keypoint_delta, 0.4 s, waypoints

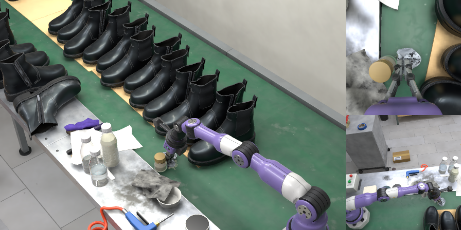R -68 1389 1398, -24 94 23, 69 0 72, 1. Camera 1402, -2 65 76, 100 4 0

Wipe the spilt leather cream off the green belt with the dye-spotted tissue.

R515500475502501503496501497
